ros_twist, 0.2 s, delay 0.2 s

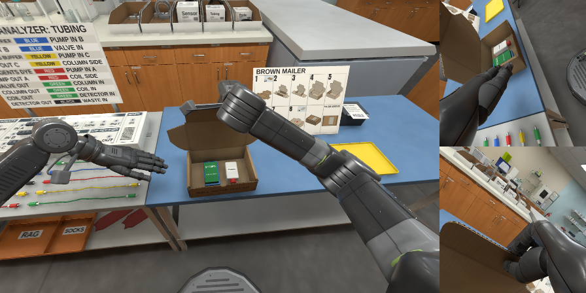R 539 -40 1075, 46 0 -89, 89 0 46, 0, tips 15 35 124, 21 48 125, 4 50 123, -12 52 121, -27 57 109. L 393 253 923, -3 9 -100, -27 96 9, 30, tips 55 -104 74, 26 -144 97, 4 -153 102, -18 -145 97, -40 -121 88. Base. Head -3 46. Camera 87 -2 1397, 67 -4 -74, -5 -100 0

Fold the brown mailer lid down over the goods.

right_twist: {linear: {x: -0.033, y: 0.001, z: -0.010}, angular: {x: 0.01, y: -0.38, z: -0.01}}
right_gripper: {position: 0.000}
right_thumb: {thumb_x: 0.000, thumb_y: 0.000, thumb_z: 0.000}
right_index: {index_x: 0.000, index_y: 0.000, index_z: 0.000}
right_middle: {middle_x: 0.000, middle_y: 0.000, middle_z: 0.000}
right_ring: {ring_x: 0.000, ring_y: 0.000, ring_z: 0.000}
right_little: {little_x: 0.000, little_y: 0.000, little_z: 0.000}
left_twist: {linear: {x: 0.000, y: 0.000, z: 0.000}, angular: {x: 0.00, y: 0.00, z: 0.00}}
left_gripper: {position: 0.029}
left_thumb: {thumb_x: 0.000, thumb_y: 0.000, thumb_z: 0.000}
left_index: {index_x: 0.000, index_y: 0.000, index_z: 0.000}
left_middle: {middle_x: 0.000, middle_y: 0.000, middle_z: 0.000}
left_ring: {ring_x: 0.000, ring_y: 0.000, ring_z: 0.000}
left_little: {little_x: 0.000, little_y: 0.000, little_z: 0.000}
cmd_vel: {linear: {x: 0.000, y: 0.000}, angular: {z: 0.00}}
head: {pan: 0.00, tilt: 0.00}
